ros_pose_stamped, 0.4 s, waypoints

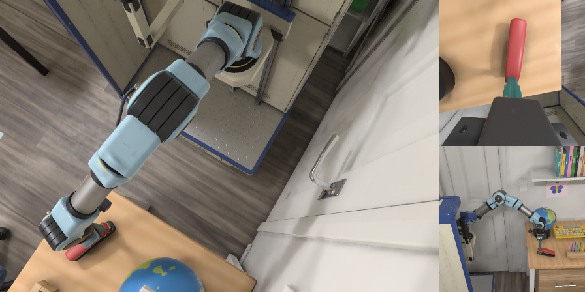R 98 -751 808, 0 0 -100, -95 32 0, 0. Camera 382 -576 1818, -12 19 -97, 86 51 0
pose: {position: {x: 0.0981, y: -0.7511, z: 0.8079}, orientation: {x: -0.582, y: 0.813, z: -0.001, w: 0.000}}
gripper: {position: 0.0000}

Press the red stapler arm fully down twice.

pose: {position: {x: 0.0994, y: -0.7500, z: 0.7970}, orientation: {x: -0.584, y: 0.812, z: 0.002, w: -0.001}}
